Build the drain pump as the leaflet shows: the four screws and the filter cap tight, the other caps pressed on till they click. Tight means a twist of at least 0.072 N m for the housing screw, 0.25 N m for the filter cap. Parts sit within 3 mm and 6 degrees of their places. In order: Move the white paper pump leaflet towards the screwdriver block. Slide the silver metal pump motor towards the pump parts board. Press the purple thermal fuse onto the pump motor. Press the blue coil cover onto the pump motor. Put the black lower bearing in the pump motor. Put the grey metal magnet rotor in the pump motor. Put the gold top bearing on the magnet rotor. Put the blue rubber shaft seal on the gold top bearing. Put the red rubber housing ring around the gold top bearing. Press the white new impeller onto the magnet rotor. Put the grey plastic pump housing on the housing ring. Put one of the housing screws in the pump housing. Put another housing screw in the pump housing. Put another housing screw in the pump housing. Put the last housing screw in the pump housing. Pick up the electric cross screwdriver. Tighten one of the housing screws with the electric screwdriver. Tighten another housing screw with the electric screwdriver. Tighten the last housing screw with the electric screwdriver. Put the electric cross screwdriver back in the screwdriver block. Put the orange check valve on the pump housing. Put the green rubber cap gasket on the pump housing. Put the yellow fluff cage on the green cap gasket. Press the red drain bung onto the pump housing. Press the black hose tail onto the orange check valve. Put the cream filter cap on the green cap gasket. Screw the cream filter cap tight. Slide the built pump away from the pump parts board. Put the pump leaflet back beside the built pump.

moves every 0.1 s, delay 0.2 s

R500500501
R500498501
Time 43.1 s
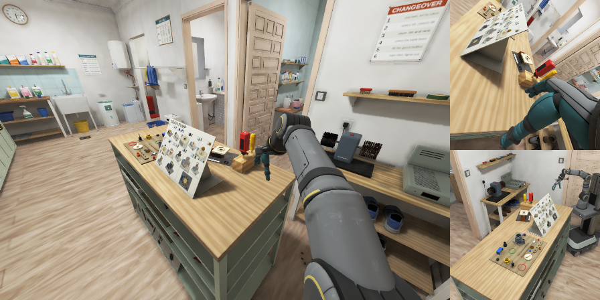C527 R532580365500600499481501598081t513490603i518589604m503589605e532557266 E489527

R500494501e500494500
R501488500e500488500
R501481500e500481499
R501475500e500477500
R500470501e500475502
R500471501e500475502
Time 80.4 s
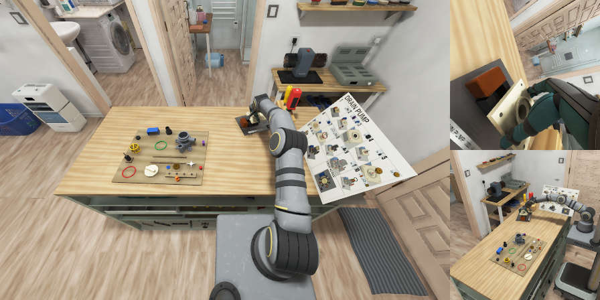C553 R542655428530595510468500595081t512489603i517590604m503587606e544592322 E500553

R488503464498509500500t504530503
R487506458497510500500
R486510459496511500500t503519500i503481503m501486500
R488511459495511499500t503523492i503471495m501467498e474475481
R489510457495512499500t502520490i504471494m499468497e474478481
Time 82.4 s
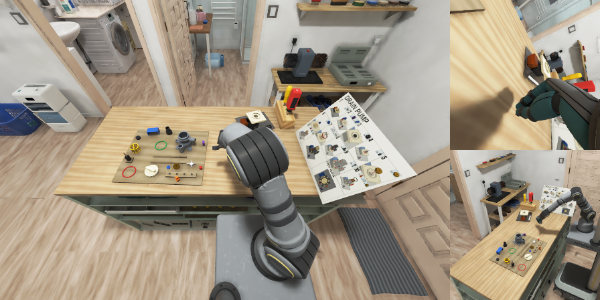C553 R518656364530595490528501596000t512537604i518543605m503543605e512558287 E500553

R491500476499507500500t505524486
R495500485
R499500493500502499500
hold
R501500500
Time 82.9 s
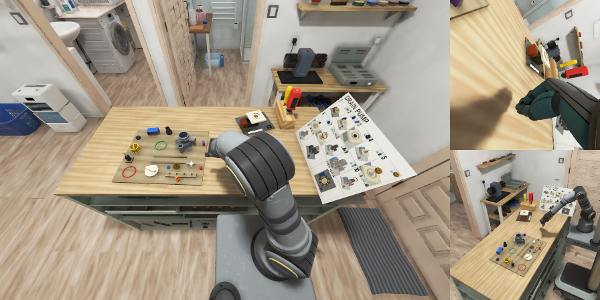C553 R514656352528595486540502592000t512541603i518542605m506542604e512556281 E500553

hold
R501498501
R502489502t503513493i499491496m498498498
R504480504500500501500t501492500i500508500m497511501
R507475510501497502500t500478501i500518500m498519502
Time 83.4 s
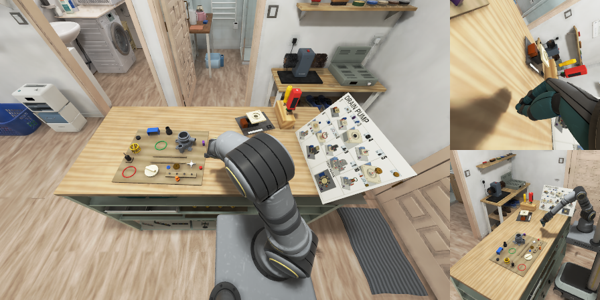C553 R514656352529595486541501591000t512541603i518542605m506542604e512556281 E500553

R511476517502493504500t500478502m499514501
R513481526504488505500t500483502i499512500m499510500
R515486532506485507500t500492500
R518490537507483508500t500497500
R520491539507483509500
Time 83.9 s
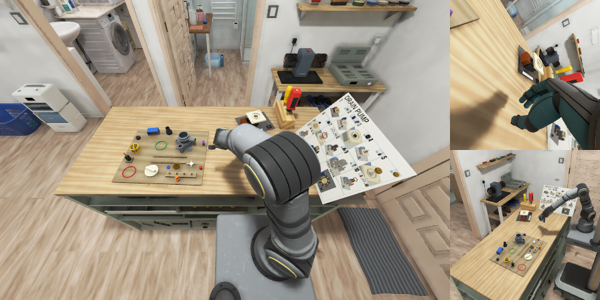C553 R517646359525596491532500595029t513519605i518560605m503560605e518552279 E500553

R521493541507482509500
R522494541507482509500
R520495539506483508500
R519494537506485508500
R517494534506486507500
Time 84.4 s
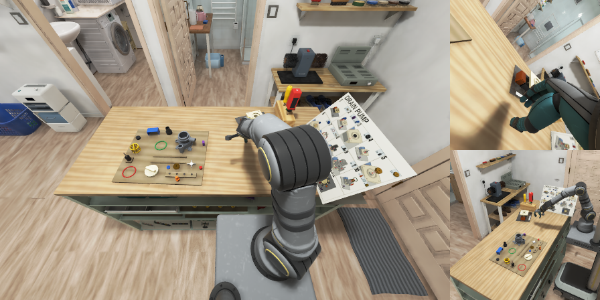C553 R525643377513599506506493600032t513517605i517562605m503561605e524552283 E500553

R517494532506487507500
R516494531506487507500
R515493528505488507500
R513492525505490507500
R509493517504493505500
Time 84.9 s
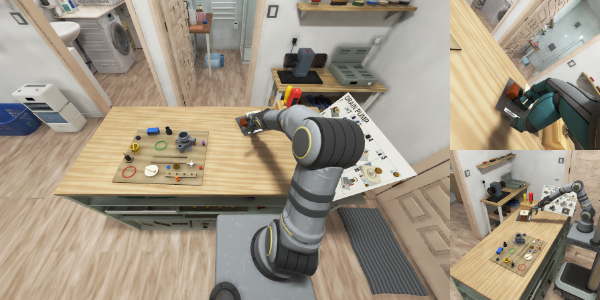C553 R532642392501599515486485598032t513517605i517562605m503561605e542555293 E500553

hold
hold
hold
hold
hold
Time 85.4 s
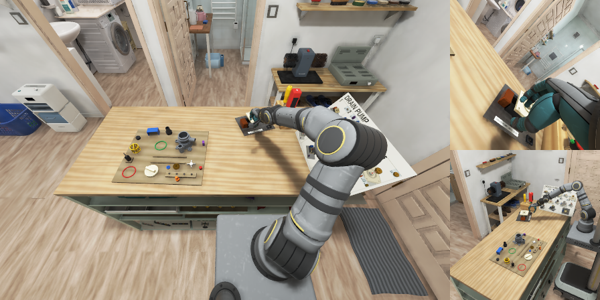C553 R534639397495598519479480596032t513517605i517562605m503561605e557561296 E500553

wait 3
Rt502501500i500502500m500501500
Rt520510499i501512500m500508502
Rt539528490i503537493m500527502
Rt541544476i504545485m500545495
Rt521552465i504539480m501554481
Rt495547465m501536482
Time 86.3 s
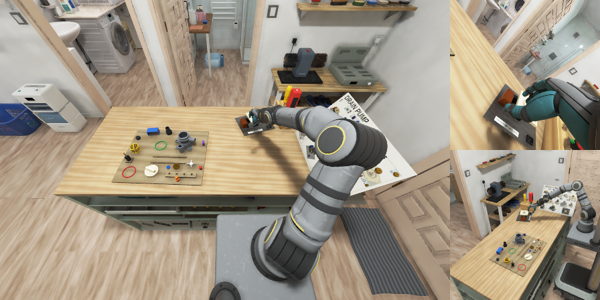C553 R534640397495598519479480596038t543533601i519587603m503580608e557561296 E500553

Rt487529479i501509493m501517487
Rt497509491i500502498
Rt499501499i499490506m500496503
Rt502497502i498471510m500477511
Rt502497504i498462505m500458509
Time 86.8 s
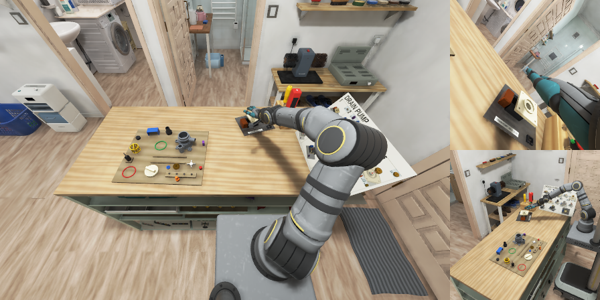C553 R534640397495598519479480596023t552585563i522615586m504625590e557561296 E500553

Rt502496504i498465496m500456499
Ri499481494m500472495
Rm500489496
Ri500497498m500495497
hold
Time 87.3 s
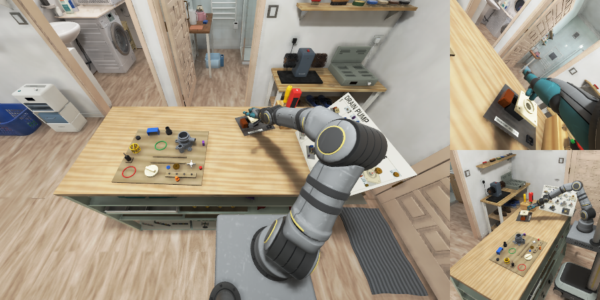C553 R534640397495598519479480596000t553581567i519570590m504574596e557561296 E500553

R502502504
R505505514500502500500
R509509526500503500500
R512513539501505500500
R515516548501506500500
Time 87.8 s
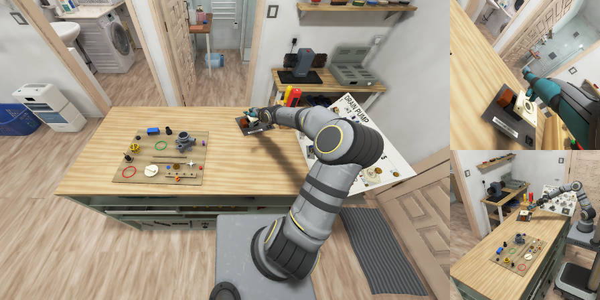C553 R535641400495598519480480596000t554580567i519567588m504571593e557562298 E500553

R516518554502506500500
R517519555502506500500
R516518553502506500500
R515517546502506500500
R511515534502505500500
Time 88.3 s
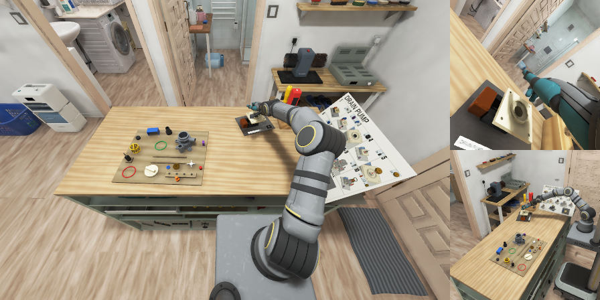C553 R541648422496598520489480597000t554580567i519567588m504571593e557577312 E500553

R509515523
R505516514502502499500
R503518508
R501519503
R501518501
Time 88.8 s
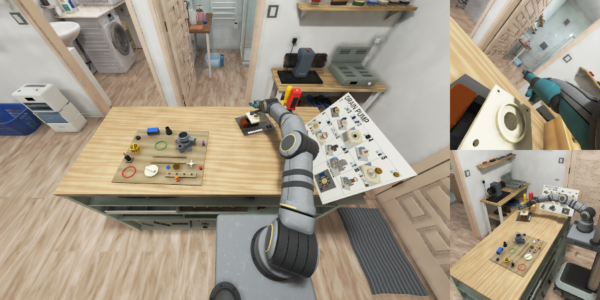C553 R545655434497598522494478597000t554580567i519567588m504571593e554596322 E500553

R501517500
R501515499
hold
hold
hold
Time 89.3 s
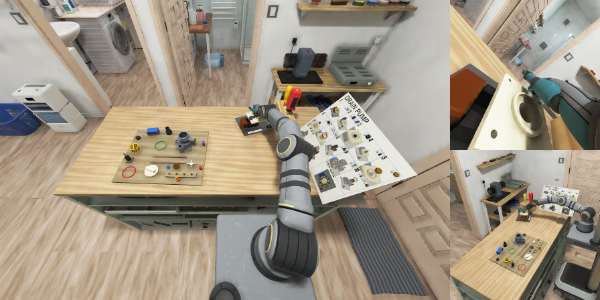C553 R545663435498597523494477597000t554580567i519567588m504571593e553601323 E500553

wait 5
R500499497
R501499493
R501499490
R501500489
R501499489
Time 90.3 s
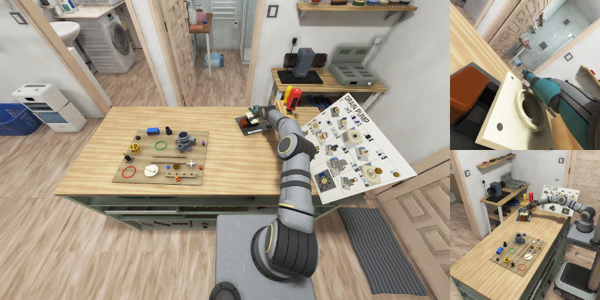C553 R546664433498597523494477597000t554580567i519568589m504571593e553600323 E500553

R501498489
R501497488i500496498
R501496487
R500496487i500494498
R500495488i500494498
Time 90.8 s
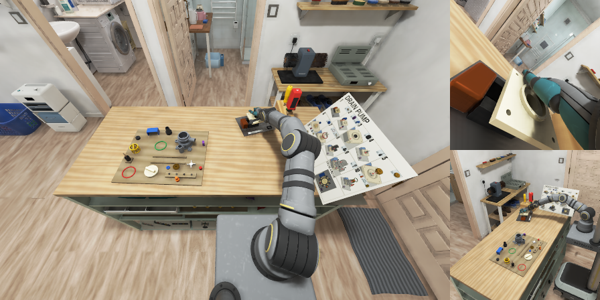C553 R546664428498598522494478597000t554580567i520571589m504571593e554594320 E500553

R500495491
Ri500494497
hold
hold
hold
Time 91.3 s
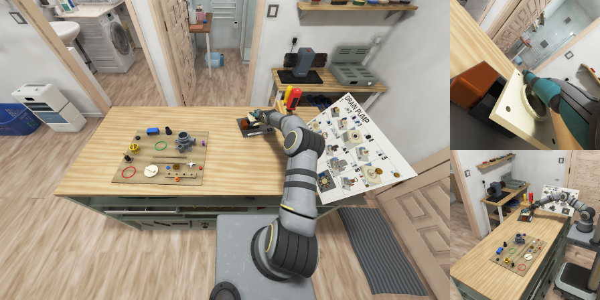C553 R546665425498598521495479598000t554580567i519568588m504571593e554589319 E500553

R499495493501501500500
R501495487500504500500
R503495480498508500500
R504494474498511500500
R504495470497512500500
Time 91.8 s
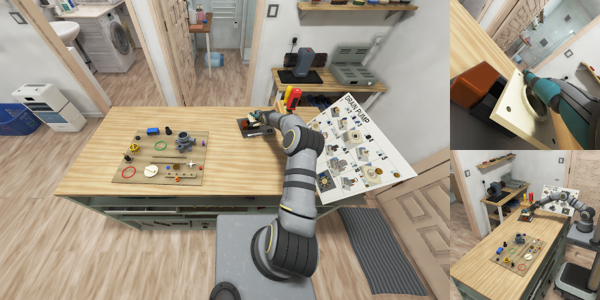C553 R547665423499598520498480598000t554580567i520567587m504571593e552587318 E500553

R504494468497513501500t501500500i499496499
R503494468497513501500
R501494468497513500500
R499494468497513500500i500495499
R497495469496513501500t501499500
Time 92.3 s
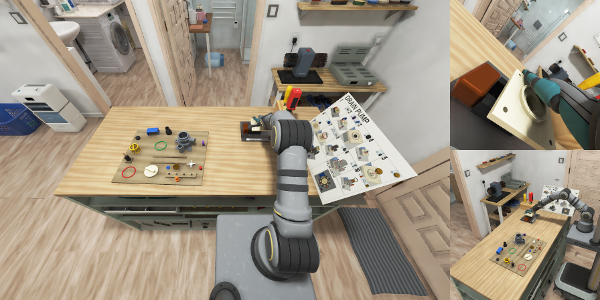C553 R549664410501599513517487598000t554581567i519568588m504571593e540576314 E500553

R497495469497513501500i501495499
R496495470497512501500
R495495474498511500500t500499500
R495495480498508500500
R496496487499505500500i500494498
